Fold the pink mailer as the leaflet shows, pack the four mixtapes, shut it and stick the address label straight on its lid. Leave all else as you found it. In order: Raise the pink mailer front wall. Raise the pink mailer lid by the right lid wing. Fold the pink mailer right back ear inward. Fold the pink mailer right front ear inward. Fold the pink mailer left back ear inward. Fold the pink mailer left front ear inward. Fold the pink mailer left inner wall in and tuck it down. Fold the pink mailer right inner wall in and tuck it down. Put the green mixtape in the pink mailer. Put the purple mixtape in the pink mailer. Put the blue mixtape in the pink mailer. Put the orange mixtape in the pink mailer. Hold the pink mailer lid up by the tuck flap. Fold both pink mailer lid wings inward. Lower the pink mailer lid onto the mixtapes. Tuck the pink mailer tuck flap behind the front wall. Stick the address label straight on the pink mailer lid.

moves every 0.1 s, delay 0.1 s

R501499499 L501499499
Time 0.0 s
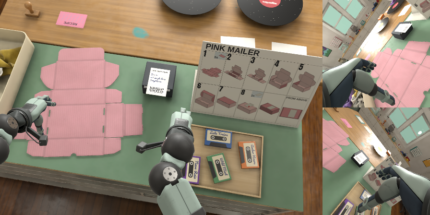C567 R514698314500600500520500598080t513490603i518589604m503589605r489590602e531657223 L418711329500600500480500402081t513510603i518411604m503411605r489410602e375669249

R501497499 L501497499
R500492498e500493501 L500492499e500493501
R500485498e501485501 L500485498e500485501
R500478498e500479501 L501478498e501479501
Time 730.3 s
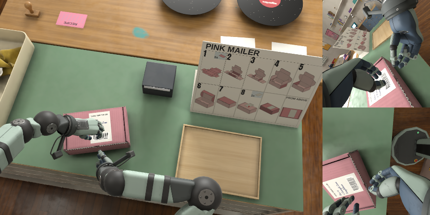C567 R454750311453536580507593463004t513531604i520547605m505548605r492534556e531696270 L447742324500600500404500474014t513474605i518448605m503448605r489447602e394661266

L500499498
hold
hold
L500499499
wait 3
R507494500502501500500t500496500i500504500m500504500 L494493498t500503499i500497500m500496500r500497500
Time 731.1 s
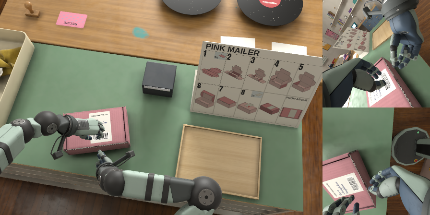C567 R454749311453536580507593463004t512531604i520547605m505548605r492534556e531696270 L448742324500600500404500474014t513474605i518448605m503448605r489447602e394661265

R515487501504502500500t500492500i500508500m500507500 L487487497t500506499i500493500m500493500r500493500
R523481503506503500500t500490500i500511500m500510500 L477480495t500509499i500490500m500490500r500490500
R528477505507503500500t500489500i500512500m500511500e523500481 L469478495t500511500i500489500m500489500r500490500
R531478507507503500500t500488500i500512500m500511500 L466480496t500512500i500489500m500489500r500489500
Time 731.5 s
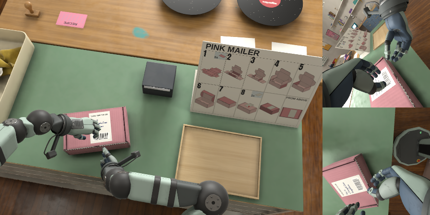C567 R461744312455531584506595469020t512523604i520556605m505556605r492534556e538695264 L441736323500600501404501474028t513481604i518440605m503440605r489439602e388656261

R532480508507503500500t500488500i500511500m500512500 L466483496t500512500i500489500m500489500r500489500
R534481509507504501500t500488500i500511500m500512500 L465485497t500512500i500489500m500489500r500488500
R533481510507504501500t500488500i500511500m500511500 L466486497t500512500i500489500m500488500r500489500
R534481511507503500500t500488500i500511500m500511500 L465486497t500512500i500489500m500488500r500489500
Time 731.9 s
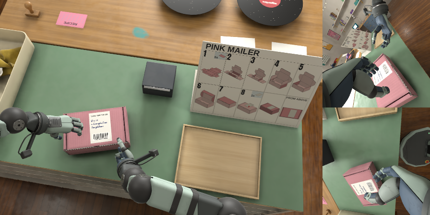C567 R476735316459522589504597478048t512509604i520570605m505570606r492534556e549696253 L427729322501600501404501474056t513495604i518426605m503426605r489425603e380652257

R534483512507503500500t500488500i500511500m500511500 L463487496t500511500i500490500m500489500r500489500
R536485513507504501500t500489500i500511500m500511500 L461488496t500510499i500493500m500490500r500490500
R535486514507504501500t500490499m500511500 L462491496i500494499
R531489512506503500500i500506499 L468495497
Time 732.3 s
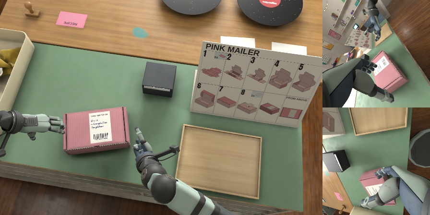C567 R491728322464512592502599488078t512494604i520585605m505584606r492534556e556699242 L411724321501600501404501474081t513509604i518413605m503412605r489412603e371651253

R523493509505502500500 L476498498
R512496505 L487499500
R504498501 L495499500
hold
